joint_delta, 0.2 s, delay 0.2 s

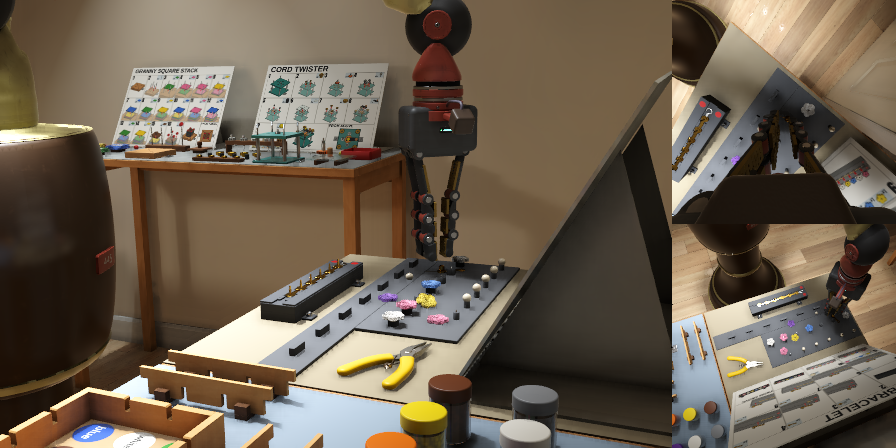R joints 4 35 31 75 0 39 -115, 672 -41 45, 0 0 -100, 93 37 0, 15. Torso joints 255. Camera 636 -1063 287, -9 97 -21, 100 9 -2

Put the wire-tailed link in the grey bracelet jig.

R498501500498501498374500
